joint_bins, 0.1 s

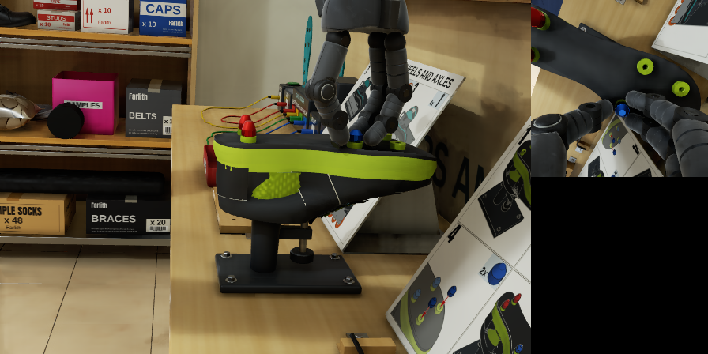R joints 150 26 -129 102 -74 49 130, 694 -172 208, 0 -1 -100, 91 41 -1, 15, tips 0 -20 177, 15 17 178, -15 18 178. Torso joints 326. Base. Camera 473 -968 359, 14 96 -26, 99 -13 7

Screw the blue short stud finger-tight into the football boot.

131 127 124 129 133 130 106 24 128 128 128 128 129 128 128 128 128 128 128 128 128
